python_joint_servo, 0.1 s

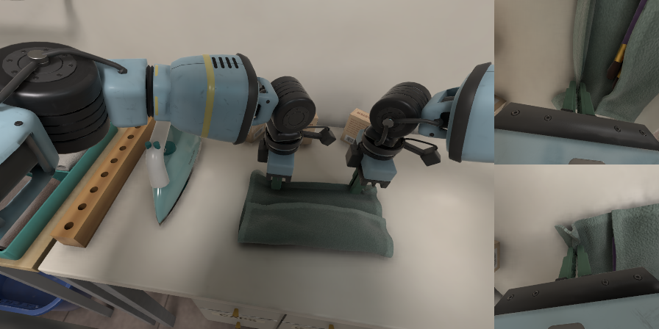R joints 132 30 -120 91 -78 67 -35, 554 -182 843, 0 0 -100, -100 0 0, 6. L joints 122 7 -106 77 97 -76 -21, 539 -5 844, 0 0 -100, -100 0 0, 5. Torso joints 381. Base. Head 9 49. Camera 201 12 1281, 65 10 -75, 15 -99 0
right.servo_j([2.305, 0.529, -2.098, 1.582, -1.363, 1.165, -0.614])
right.gripper.move(0.006)
left.servo_j([2.135, 0.119, -1.847, 1.344, 1.688, -1.324, -0.369])
left.gripper.move(0.005)
torso.move(0.381)
base.move(0.000, 0.000, 0.000)
head.move(0.151, 0.849)

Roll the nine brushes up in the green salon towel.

right.servo_j([2.327, 0.542, -2.090, 1.607, -1.357, 1.182, -0.605])
right.gripper.move(0.000)
left.servo_j([2.154, 0.129, -1.832, 1.368, 1.698, -1.342, -0.356])
left.gripper.move(0.006)
head.move(0.154, 0.849)
